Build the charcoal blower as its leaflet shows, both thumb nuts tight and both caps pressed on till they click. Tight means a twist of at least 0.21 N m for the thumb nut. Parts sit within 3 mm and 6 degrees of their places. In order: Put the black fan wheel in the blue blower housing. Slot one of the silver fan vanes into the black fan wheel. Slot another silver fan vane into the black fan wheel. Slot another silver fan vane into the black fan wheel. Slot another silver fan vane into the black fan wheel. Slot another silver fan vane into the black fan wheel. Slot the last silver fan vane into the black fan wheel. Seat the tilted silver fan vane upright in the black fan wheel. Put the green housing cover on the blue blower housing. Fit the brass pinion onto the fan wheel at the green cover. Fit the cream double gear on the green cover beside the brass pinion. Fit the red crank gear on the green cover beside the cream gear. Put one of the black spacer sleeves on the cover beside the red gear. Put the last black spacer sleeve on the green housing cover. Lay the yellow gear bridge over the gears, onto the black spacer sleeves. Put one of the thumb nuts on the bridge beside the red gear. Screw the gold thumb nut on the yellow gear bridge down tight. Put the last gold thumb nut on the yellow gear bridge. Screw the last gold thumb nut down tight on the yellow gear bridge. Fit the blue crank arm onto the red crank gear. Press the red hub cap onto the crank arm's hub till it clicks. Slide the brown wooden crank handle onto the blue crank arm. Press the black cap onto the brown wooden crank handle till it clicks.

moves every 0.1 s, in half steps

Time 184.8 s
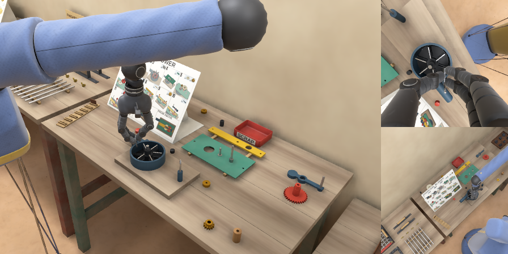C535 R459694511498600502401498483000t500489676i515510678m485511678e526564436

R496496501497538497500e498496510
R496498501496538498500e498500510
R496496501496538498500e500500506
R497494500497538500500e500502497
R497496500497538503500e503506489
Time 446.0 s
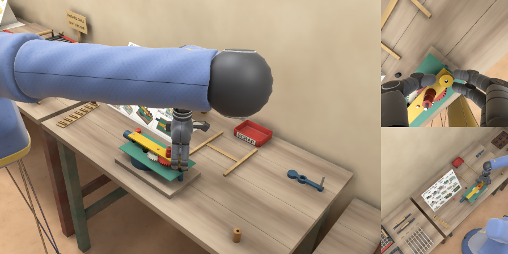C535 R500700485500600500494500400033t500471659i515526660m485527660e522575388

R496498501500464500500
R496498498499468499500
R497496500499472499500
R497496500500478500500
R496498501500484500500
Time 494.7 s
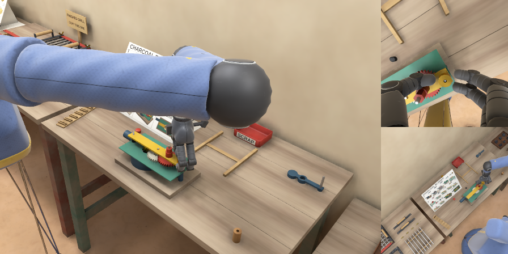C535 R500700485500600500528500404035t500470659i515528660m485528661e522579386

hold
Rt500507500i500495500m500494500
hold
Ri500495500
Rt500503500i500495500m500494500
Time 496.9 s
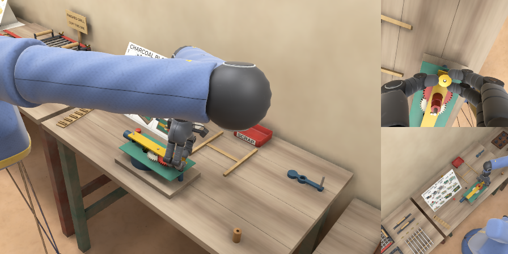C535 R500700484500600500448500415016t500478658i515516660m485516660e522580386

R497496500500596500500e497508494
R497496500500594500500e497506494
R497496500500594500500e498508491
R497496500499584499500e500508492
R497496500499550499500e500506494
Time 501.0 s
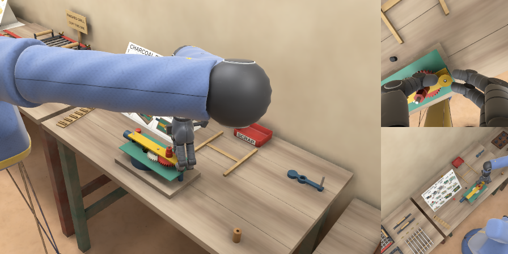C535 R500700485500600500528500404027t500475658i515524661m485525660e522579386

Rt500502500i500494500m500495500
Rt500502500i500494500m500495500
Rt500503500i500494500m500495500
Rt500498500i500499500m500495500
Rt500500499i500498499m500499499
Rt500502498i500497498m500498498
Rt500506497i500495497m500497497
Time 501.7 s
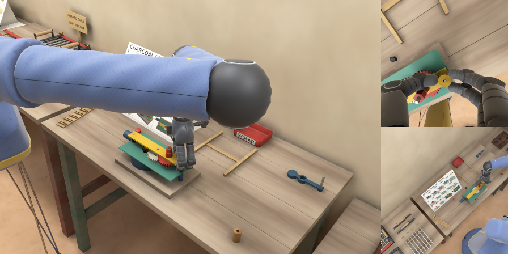C535 R500700484500600500528500404020t500476658i515518661m485519660e522579386

Rt500504498i500496498m500497498
Rt500504499i500495498m500497499
R496496501500528500500
R497496500501566499500
R497496500499588499500t500504499m500496499e500506492
R497496500500596500500t500504498e499502496
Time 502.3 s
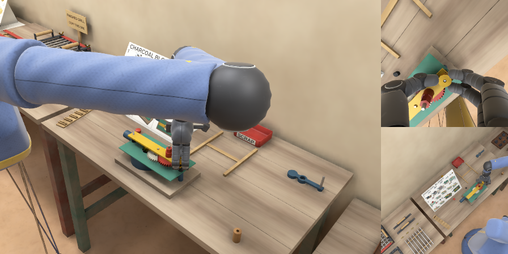C535 R500700484500600500489500401017t500478658i515516660m485517660e522580386

R497496503500596500500t500505498i500496498e499504496
R497496500500596500500m500496498e498508491
R497498500499596499500i500495498e499510496
R497496500499594499500e500508497
R497496500500594500500e497508494
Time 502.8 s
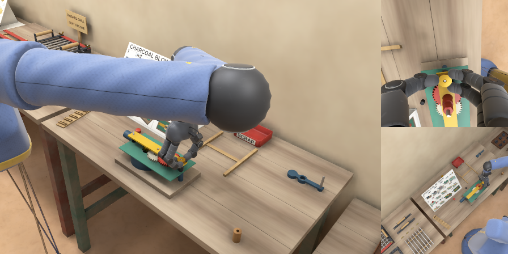C535 R500700484500600500417500445016t500478658i515516660m485517659e522581386

R497496500501594499500e498504491
R497498500500568500500
R497496500500530500500
hold
hold
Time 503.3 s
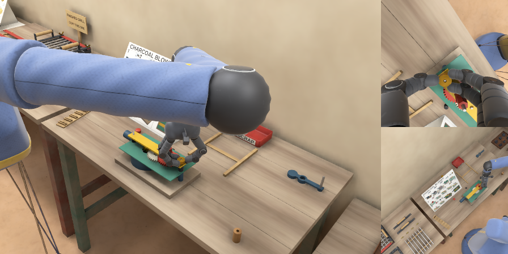C535 R500700484500600500401500489015t500478658i515516660m485517659e522581385

Ri500496498m500497499
Rt500502499i500498499m500499500
Rt500499500i500501500m500501500
Rt500498500i500502500m500502500
Rt500497500i500503500m500503500
Rt500496500i500504500m500504500
Rt500492500i500511500m500510500
Rt500495500m500508500
Ri500507499
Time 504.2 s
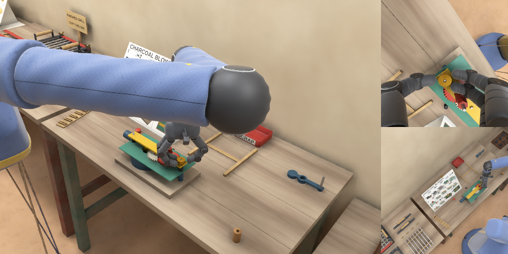C535 R500700484500600500401500489030t500471658i515524660m485524660e522581385

hold
hold
Rt500501500
hold
R496498501500474500500
R497498503500436500500
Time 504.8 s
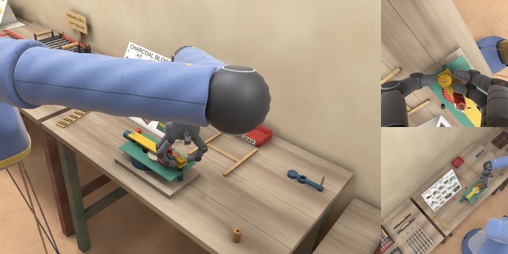C535 R500700484500600500403500476035t500471658i515528660m485528660e522581385

R497498503499410499500e501496499
R497496500499404499500e500494500
R496496501500404500500e499494496
R494498500500406500500e497498494
R497498500500406500500e499496496
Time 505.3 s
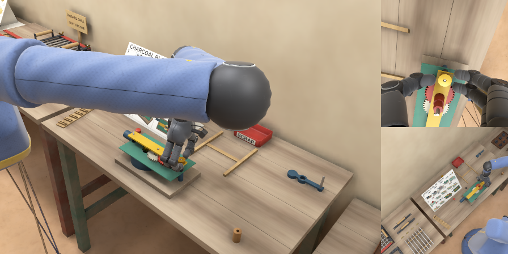C535 R500700484500600500456500410035t500471658i515528660m485528660e522580386

R497496500500406500500
R497496503500406500500
R496498501500406500500
R497496500500432500500e497496497
R497496500500470500500
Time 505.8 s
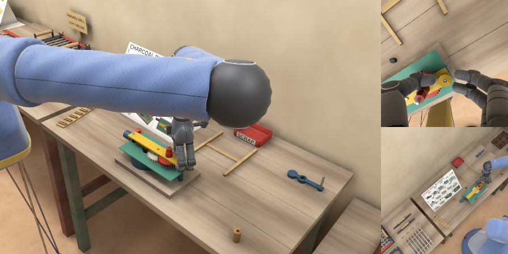C535 R500700485500600500528500404035t500471658i515528660m485528660e522579386

hold
hold
Rt500501500i500499500m500499500
R497498500t500505500i500496500m500495500
hold
Ri500496500m500495500
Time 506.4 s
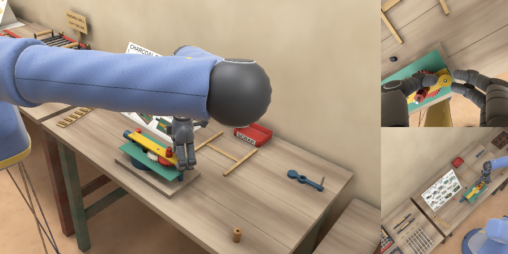C535 R500700485500600500528500404027t500475658i515525659m485524660e522578386

Rt500502500i500496500m500495500
Rt500502500i500496500m500495500
Rt500503500i500496500m500495500
Rt500503500i500496500m500495500
Rt500498500i500496501m500501500
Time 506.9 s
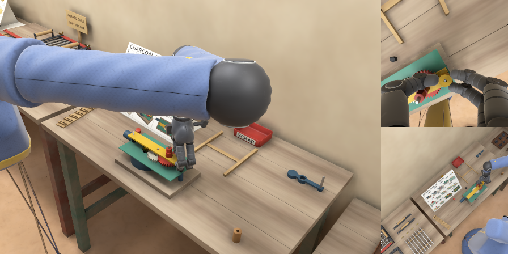C535 R500700485500600500528500404019t500477659i515520659m485519660e522578386

R497498500500528500500t500498500i500496501
R497498500500566500500i500499501
R497498500500588500500t500503499i500500499m500497499e498508491
R499498501500594500500t500506498i500498498m500495498e499504496
R499496501500596497500t500507497i500497497m500493497e499506496
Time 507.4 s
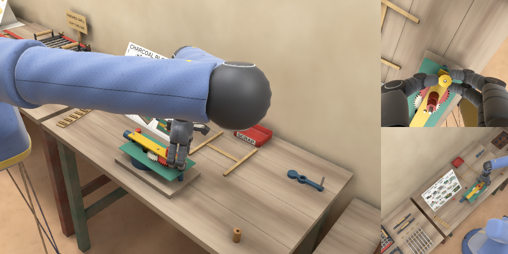C535 R500700485500600500464500407018t500478658i515518660m485518660e522580386

R497496500499596499500m500495498e500508492
R497496500500596500500t500505498i500496499m500495499e498510491
R497496500500596500500i500496499e499504493
R497496500500594500500t500506498m500495498e498508491
R497496500500592500500e498506491
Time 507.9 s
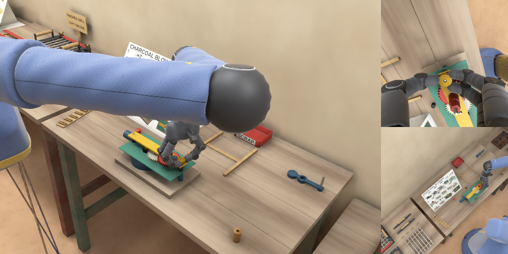C535 R500700484500600500405500468016t500479658i515517659m485517660e522581385

R497496500499568499500
R497496500499530499500
Ri500496499m500495498
Rt500504498i500497499m500496499
hold
Rt500502499i500499499m500498499
Rt500499500i500501500m500500499
Rt500498500i500502500m500502500
Rt500497500i500503500m500503500
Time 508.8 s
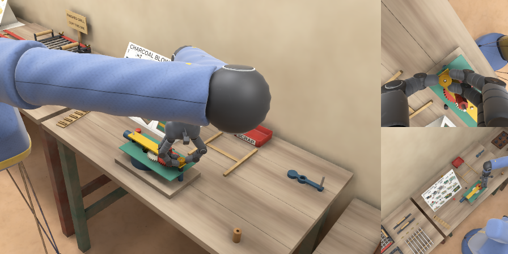C535 R500700484500600500401500489019t500477659i515519660m485518660e522581385

Rt500496500i500504500m500504500
Rt500493500i500510500m500510500
Rt500495500i500508500m500508500
hold
hold
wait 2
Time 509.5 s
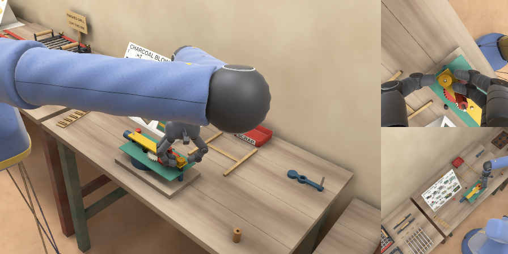C535 R500700484500600500401500489035t500470659i515528660m485528660e522581385

hold
R496498501500472500500
R496498501500434500500
R496496501500412500500e499498496
R497496500500406500500e499494496
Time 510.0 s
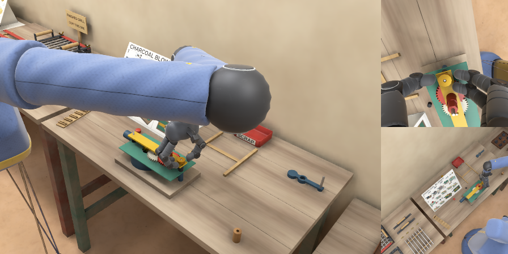C535 R500700485500600500417500445035t500470659i515528660m485528660e522581386

R496496501500404500500e499496496
R496498501500404500500e499498496
R497498500500404500500e499498493
R499496501500406500500e499498496
R496496501500406500500e499498496
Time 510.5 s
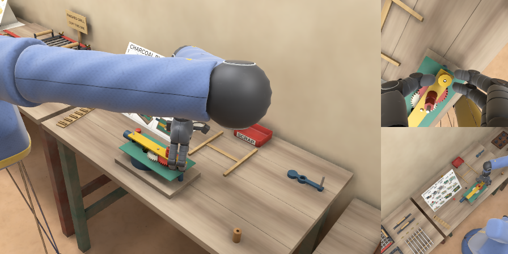C535 R500700485500600500489500401035t500470659i515528660m485528660e522579386

R494496500500406500500e497500494
R497496500500432500500e499496493
R497498500500470500500e499502493
hold
hold
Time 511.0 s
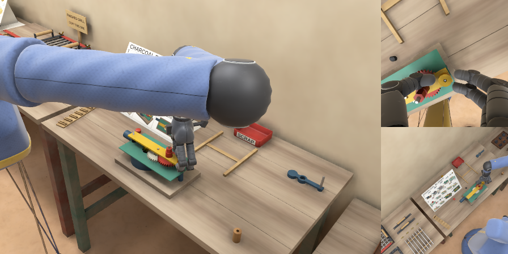C535 R500700485500600500528500404035t500470659i515528660m485528660e522579386

hold
R497498500
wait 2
Rt500503500i500499500m500498500
Rt500506500i500495500m500495500
Rt500506500
Ri500495500m500495500
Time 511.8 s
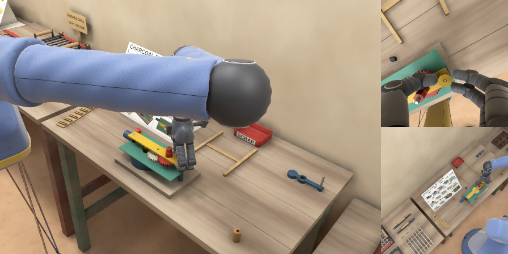C535 R500700484500600500528500404026t500476659i515524660m485523660e522579386

Rt500502500i500495500m500495500
Rt500502500i500495500m500495500
Rt500503500i500495500m500495500
Rt500500499i500495500m500495500
Rt500498499i500495500m500495500
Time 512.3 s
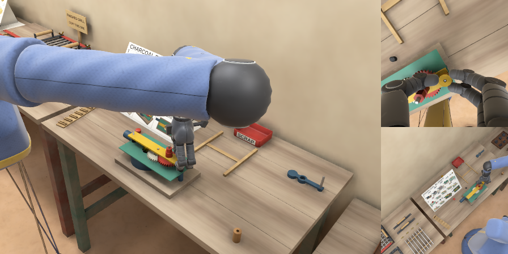C535 R500700484500600500528500404018t500478659i515518660m485518660e522579386

Rt500500499i500500499m500499500
Rt500504499i500499499m500499499
Rt500506498i500498498m500497498
R496496501500502500500t500507497i500496498m500496497
R497496500500528500500
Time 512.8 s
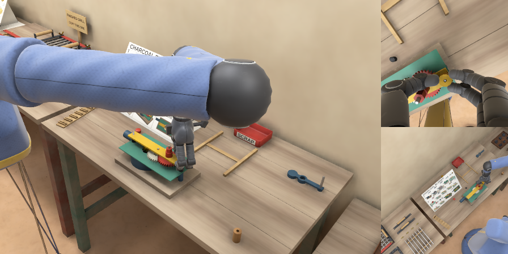C535 R500700485500600500525500403016t500479658i515517659m485516660e522579386

R497496500500564500500t500506498i500495499m500494498
R497496500501588499500i500495498e498506491
R499496501501596499500m500495498e497504494
R499496501500596500500e499504496
R497496500500594500500e497508494
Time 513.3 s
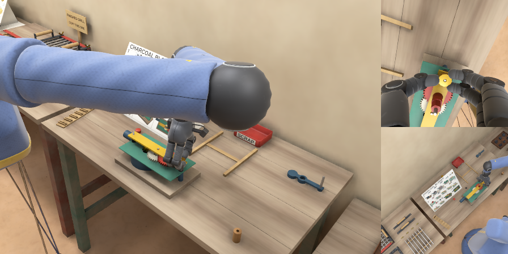C535 R500700485500600500448500415015t500479659i515517660m485516660e522580386

R497496500500596500500e498508491
R497496500500594500500e498510491
R497496500500594500500e499506496
R497496500499594499500e500506497
R497498500499568499500e500506494
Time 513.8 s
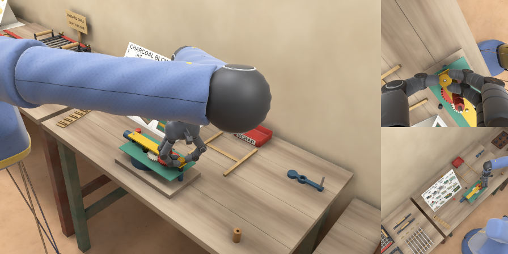C535 R500700484500600500402500483015t500479659i515516659m485516660e522581385

R497496500500530500500
R497496500
R497496500500500500500
Ri500496499
Rt500502498i500498499m500498499
Rt500499500i500501500m500501500
Rt500498500i500502500m500502500
Rt500497500i500503500m500503500
Rt500496500i500504500m500504500
Rt500492500i500510500m500511500
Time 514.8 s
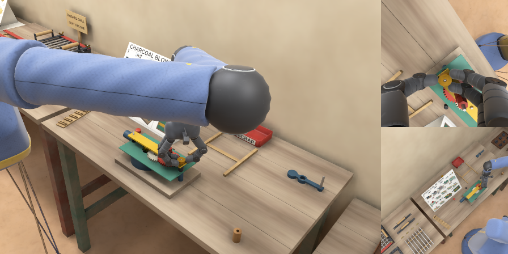C535 R500700484500600500401500489020t500476659i515519660m485518660e522581385

Rt500495500
Ri500506500m500507500
hold
hold
hold
hold
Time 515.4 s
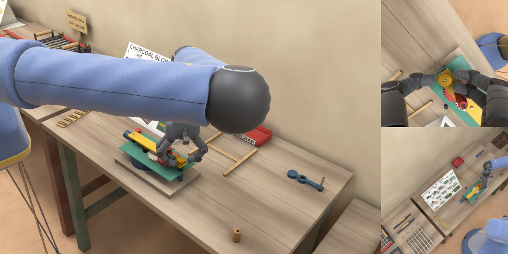C535 R500700484500600500401500489035t500470659i515528660m485528660e522581385

R497498500500472500500
R496498501500434500500
R496498501500412500500e499496499
R496496501500406500500e499492501
R497496503500406500500e499496499
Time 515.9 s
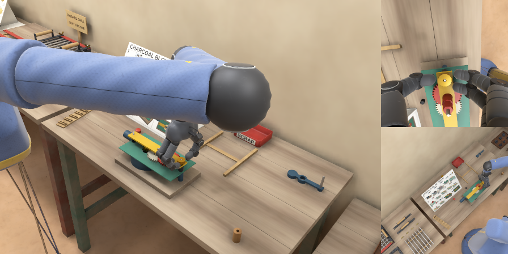C535 R500700485500600500422500438035t500470659i515528660m485528660e522580386

R497496500500404500500e499500496
R497498500500406500500e499500496
R497498500501406499500e497496494
R496498501500404500500
R496494501500406500500
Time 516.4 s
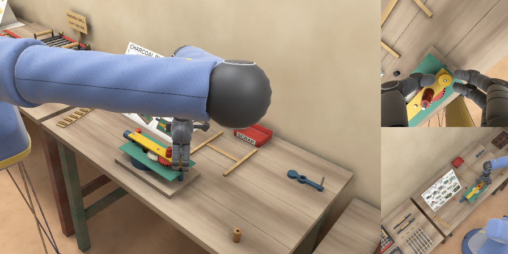C535 R500700485500600500507500400035t500470659i515528660m485528660e522579386

R497498500500434500500
R497498500500470500500
hold
hold
Rt500503500i500498500m500498500
Rt500506500i500495500m500495500
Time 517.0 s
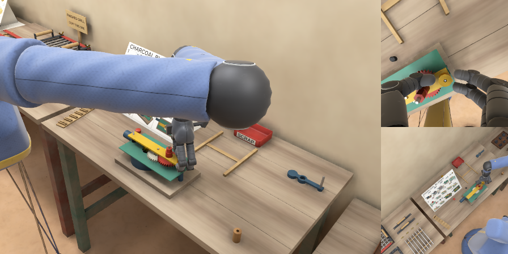C535 R500700485500600500528500404035t500471659i515528660m485528660e522579386

Rm500495500
Rt500504500i500495500m500495500
Rt500502500i500495500m500495500
Rt500502500i500495500m500495500
Rt500503500i500495500m500495500
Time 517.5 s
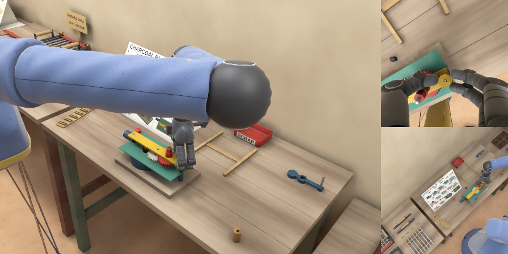C535 R500700485500600500528500404022t500476659i515521660m485521660e522579386

Rt500503500i500495500m500495500
Rt500499500i500499500m500499500
R497498500501528499500t500502498i500498498m500498498e497500494
R497498500501566499500t500505497i500496498m500496498e497502494
R497498500500588500500t500507496i500495497m500495497e497506497
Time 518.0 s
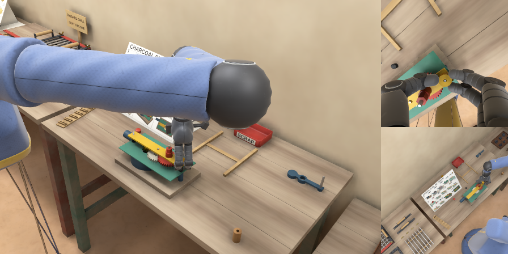C535 R500700485500600500506500400017t500478658i515517660m485518660e522579386

R497498500500594500500i500496498e497508497
R497496500500596500500t500507497i500495498m500495498e498510491
R497496500500596500500e499508493
R497496500500596500500e499508496
R497496500499594499500i500495498e500508494
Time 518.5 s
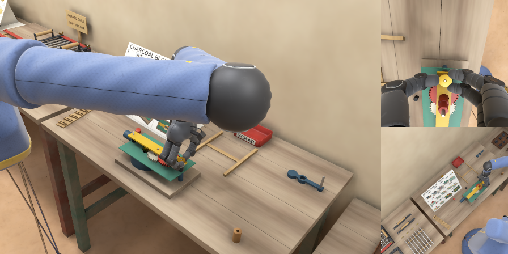C535 R500700485500600500427500431015t500479658i515516659m485517659e522580386

R497496500500594500500e498508491
R496496498500594500500e498508491
R496496498500568500500e497506494
R497496500499530499500
hold
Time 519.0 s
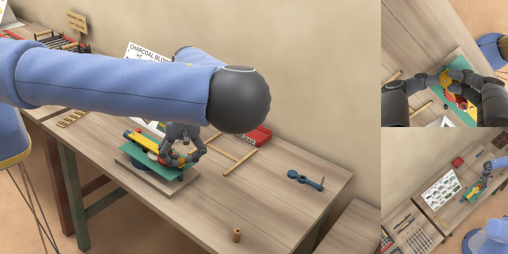C535 R500700484500600500401500490015t500479658i515516659m485517659e522581385

hold
Rt500506497i500495498
Rt500503499i500498499m500498499
Rt500499500i500501500m500501500
Rt500498500i500502500m500502500
Rt500497500i500503500m500503500
Rt500496500i500504500m500504500
R497498500t500492500i500510500m500510500
Rt500494500m500508500
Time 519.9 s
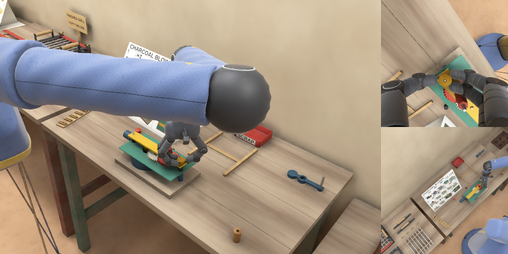C535 R500700484500600499401500489026t500474658i515522660m485522660e522581386

Rt500497500i500506500
hold
hold
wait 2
R496496501500472500500
R496496501500434500500
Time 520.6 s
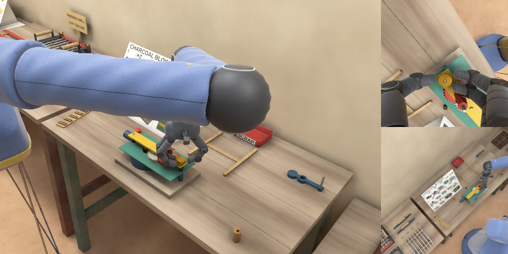C535 R500700484500600500402500482035t500470658i515528660m485528660e522581386

R496498501500412500500e499498496
R499498501500406500500e499496496
R497496503500404500500e499496496
R496496501500404500500e499498496
R496496501500406500500e499498496
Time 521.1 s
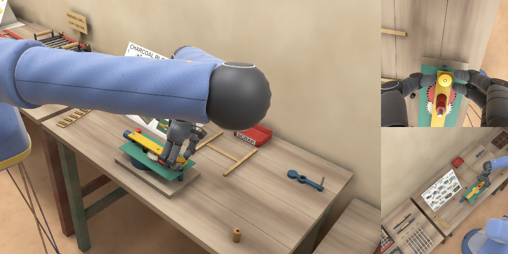C535 R500700485500600500441500419035t500470658i515528660m485528660e522580386

R497496500500406500500e499498493
R497498500500404500500e499498493
R497496500500406500500e497498494
R496498501500434500500e499500493
R494498500500470500500
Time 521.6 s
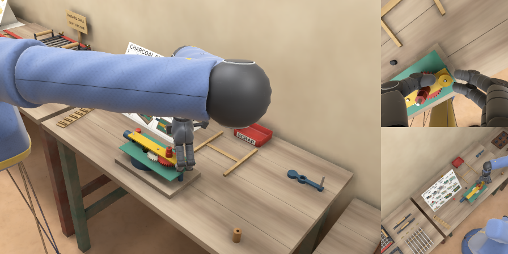C535 R500700485500600500525500403035t500470658i515528660m485528660e522579386

R497496500
hold
Rt500503500i500499500m500499500
Rt500506500i500495500m500495500
hold
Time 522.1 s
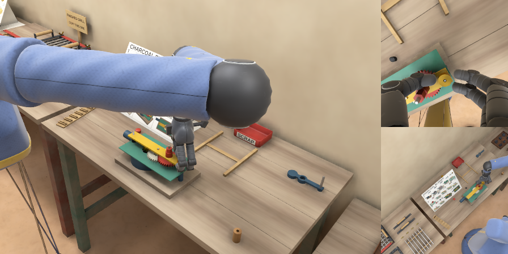C535 R500700484500600500528500404033t500472658i515527660m485527660e522579386

Ri500495500m500495500
Rt500502500i500495500m500495500
Rt500502500i500495500m500495500
Rt500503500i500495500m500495500
Rt500498500i500495500m500495500
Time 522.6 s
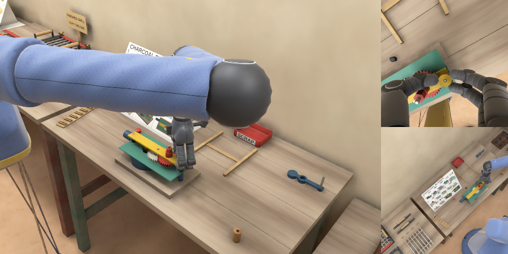C535 R500700485500600500528500404019t500477659i515519660m485519660e522579386

Ri500495500m500500501
R497498500500528500500t500501499i500499499m500499499
R497498503500566500500t500506498i500498498m500497498
R497498503500588500500t500508497i500496497m500495497e499506496
R499496501501594499500e497500494
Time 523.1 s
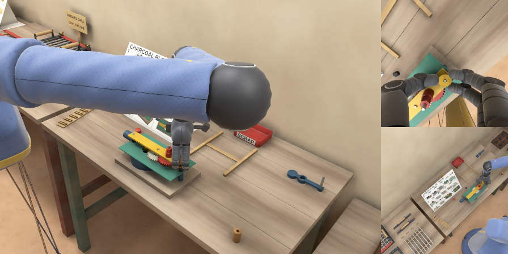C535 R500700485500600500497500400016t500478658i515517659m485517659e522580386

R499496501500596497500t500507497i500494498m500494498
R497496500500596500500
R497496500500596500500
R497496500500594500500e497506494
R497496500500594500500e497502497
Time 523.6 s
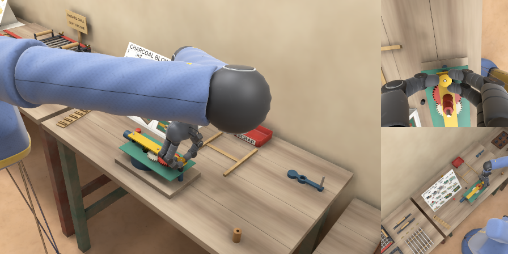C535 R500700485500600500417500445015t500479658i515516659m485516659e522581386

R497496500500594500500e498506491
R497496500500568500500
R497496500499530499500
hold
R496496501500500500500
